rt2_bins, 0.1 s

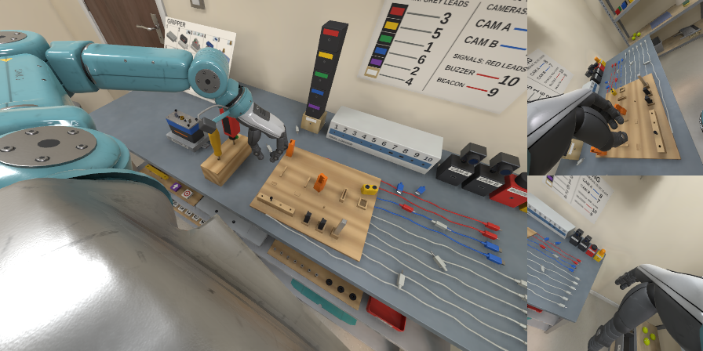R 369 -449 405, 0 0 -100, 100 0 0, 96, tips 15 -12 123, 21 106 124, 4 106 125. L 352 294 195, 0 0 -100, -70 71 0, 14, tips 15 -32 124, 24 -61 125, 7 -62 125. Base. Head 45 52. Camera 99 53 564, 43 43 -79, 71 -71 0

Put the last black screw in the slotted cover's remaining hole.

0 128 128 128 128 128 128 0 128 128 128 128 128 128 128 128 128 126 123 117 128 128 113 217 128 128 128 128 128 128 128 128 128 128 128 128 128 128
